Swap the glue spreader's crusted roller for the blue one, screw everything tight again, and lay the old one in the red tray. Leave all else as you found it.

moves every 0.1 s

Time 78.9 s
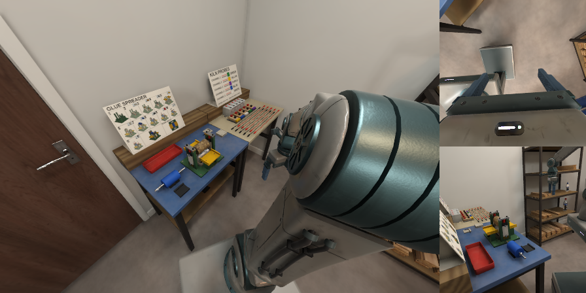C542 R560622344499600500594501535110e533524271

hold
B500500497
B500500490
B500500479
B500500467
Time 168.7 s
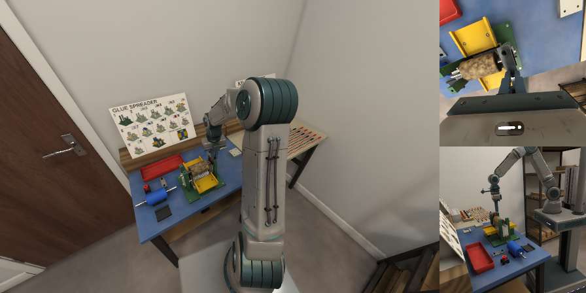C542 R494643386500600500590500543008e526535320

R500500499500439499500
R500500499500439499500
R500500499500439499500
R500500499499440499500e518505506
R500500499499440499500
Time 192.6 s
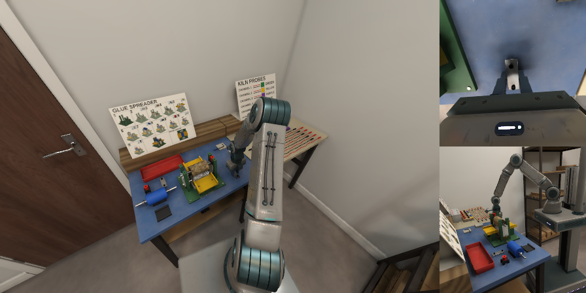C542 R525687394500600500584500554024e538555345

hold
hold
R500498500
R500489500
R498477500
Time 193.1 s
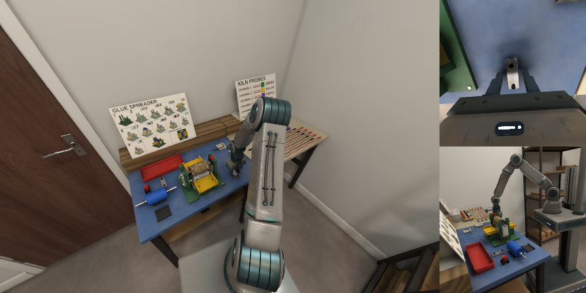C542 R525685394500600500584500554044e538554344

R494464499
R489455499
R484449499
R480446499500500500493
R478444499
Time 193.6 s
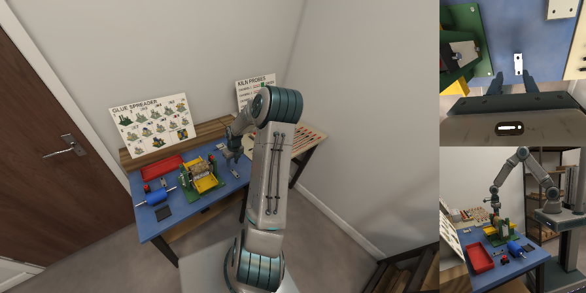C542 R518661393500600501584500554037e535542331

R477445498
R470451498
R462460498
R454477498
R453495498
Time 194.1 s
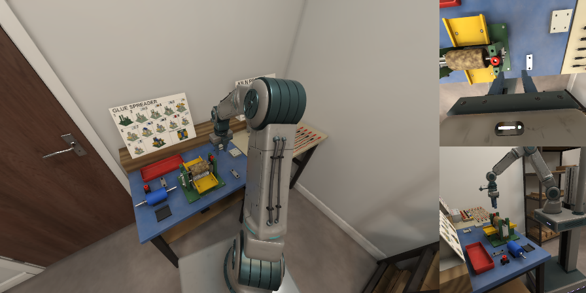C542 R500638392500600501584500554037e528535321

R466514499
R483526499
R495530500
R499527500
R500521500
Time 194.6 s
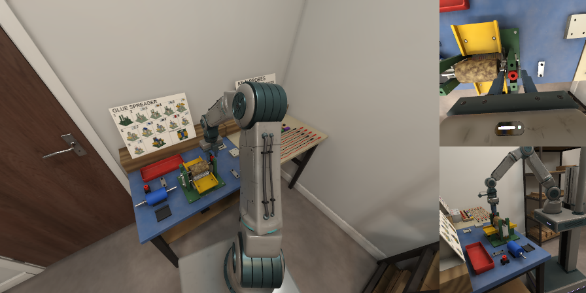C542 R491649391500600500585500553037e524539327

R500515500e503506508
R500507500
R500502500500500500463
hold
hold
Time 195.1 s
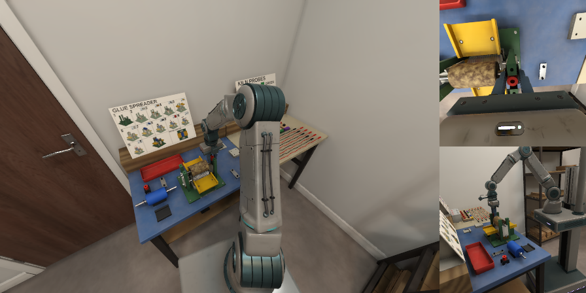C542 R491653391500600500584500554027e524541330

R500500499
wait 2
R500498500
R500488500
R500477500
R500468500
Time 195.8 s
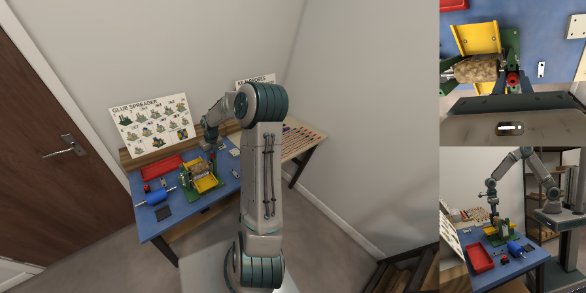C542 R491647391500600500584500554027e525539327

R501465501
R509472511
R518483523
R526503536
R529521541
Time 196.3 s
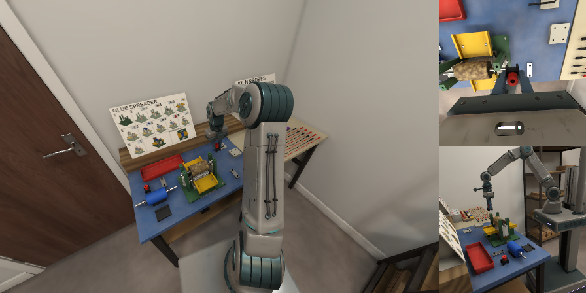C542 R499639403500600500584500554027e527539328

R526541536
R520553527
R515559522
R513559520
R510556515
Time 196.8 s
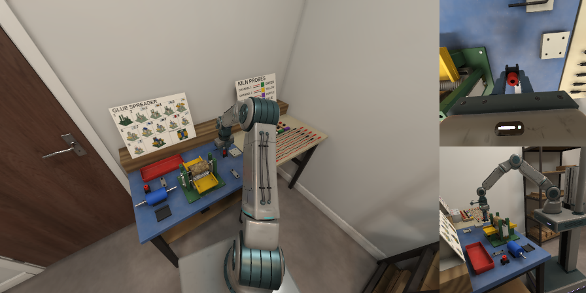C542 R508667416500600499584500553027e530556346

R507549509
R502538504
R500527501
R500518500
R500512500e504507505
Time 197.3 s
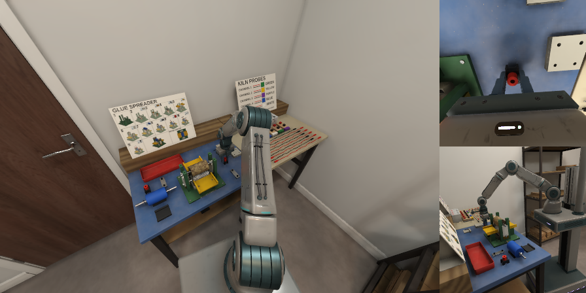C542 R510684418500600500584500554027e530567355

Re504504503
hold
hold
R500500500
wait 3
R500500500500500500514
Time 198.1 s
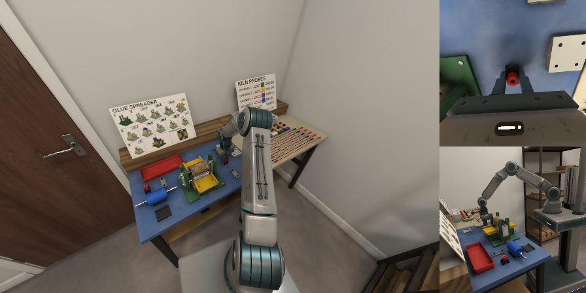C542 R509685418500600500584500554030e531568355

hold
R500499500
R500491500
R500479499
R497466497500503500500
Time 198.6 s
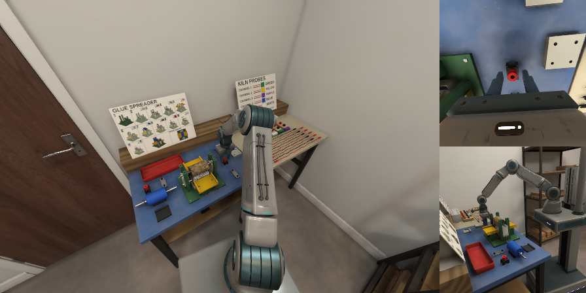C542 R509679418500600500585500553041e531565354

R494456494500507500500
R489448490500512501500
R486443485500516501540
R484441483500520500540
R482443481499523500532
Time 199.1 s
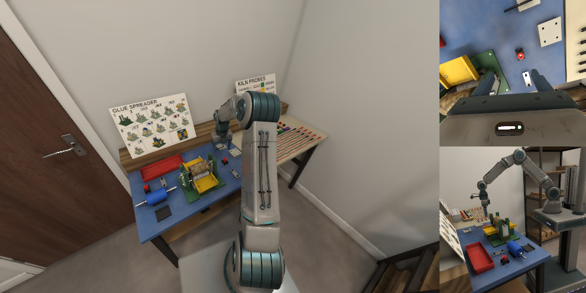C542 R503650411500600501596500527085e527549340

R474453474499531500500
R466466466499541500500
R459481459500548501500
R456494457500552501500
R457502457499553501500e479488475
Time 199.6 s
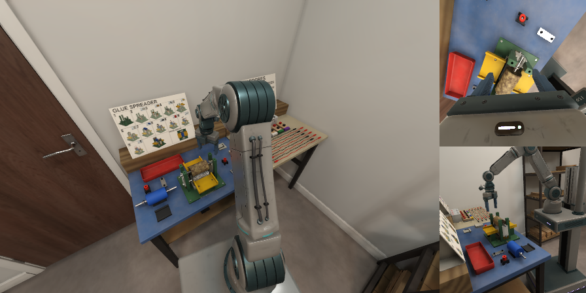C542 R483637391500600500586500448085e516536322

R459507459499551501500e481492480
R471519470500537500500e484498491
R484533484500520500500
R494540495
R498537499
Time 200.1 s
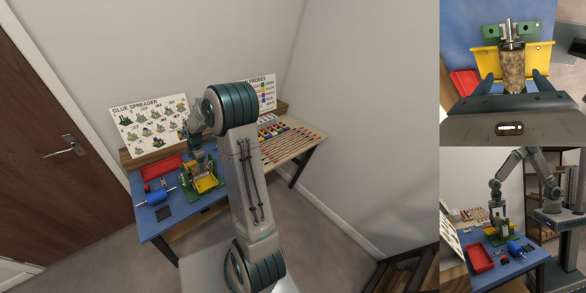C542 R473652380500600500554500416085e508537319

R500528499500500500500
R500519500
R501510501
R501503500500500501460
R501500500500500501460
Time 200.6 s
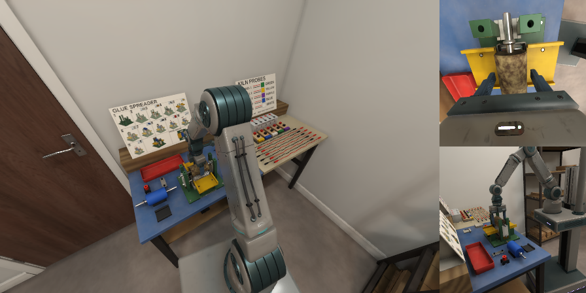C542 R473659380500600500553500415062e505540324

R500500500500500500460
R500500500500500500490
R500500500500500500490
R500500500500500500490
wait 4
R500488500
R500475500
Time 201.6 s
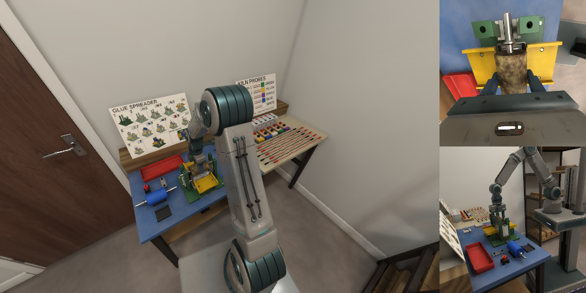C542 R473656380500600500554500416059e506540323

R500462500
R499455498
R494455493
R486462484
R474477471
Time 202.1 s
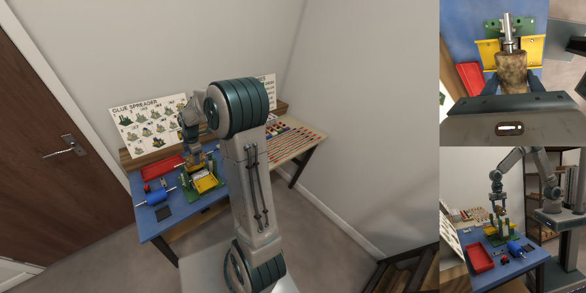C542 R469636375500600500554500416059e509533312

R463490459500499500500
R458497453
R458498453500499500500
R458499453500499500500
R458500453500499500500
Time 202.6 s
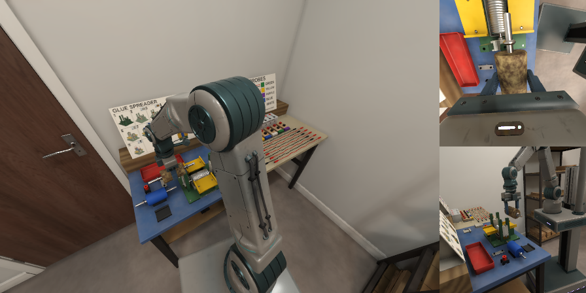C542 R447635350500600500555500416059e505530302

R459507453500498500500
R463517458
R473534469
R483550481
R490558489e470520522
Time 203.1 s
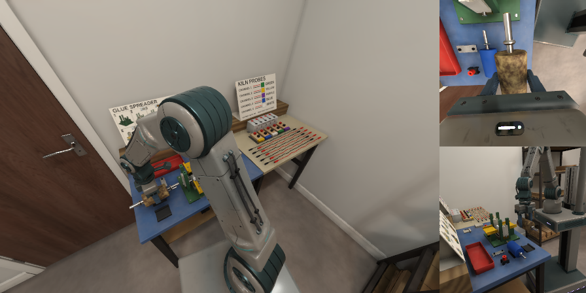C542 R433653333501600500556500417059e493534302

R493559492
R496554495500500501500
R498546497
R499534499
R501523500
